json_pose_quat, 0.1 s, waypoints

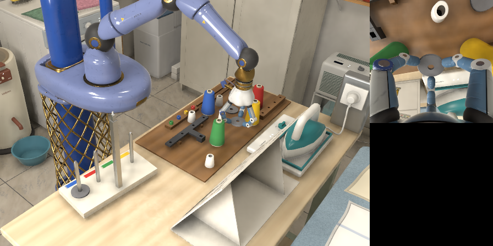R 610 134 69, 0 0 -100, 68 73 0, 48, tips 0 -33 135, 27 16 133, -27 15 133. Base. Camera 1142 -930 916, -47 65 -59, 79 61 4
{"arm": {"position": [0.610, 0.134, 0.069], "rotation": [0.000, 0.364, 0.931, 0.000], "gripper": 0.048, "thumb": [0.000, -0.033, 0.135], "index": [0.027, 0.016, 0.133], "middle": [-0.027, 0.015, 0.133]}, "base": [0.000, 0.000, 0.000]}

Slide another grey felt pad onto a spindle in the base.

{"arm": {"position": [0.583, 0.088, 0.139], "rotation": [-0.001, 0.364, 0.931, 0.001], "gripper": 0.038, "thumb": [0.000, -0.029, 0.134], "index": [0.023, 0.012, 0.131], "middle": [-0.023, 0.013, 0.131]}, "base": [0.000, -0.001, 0.000]}
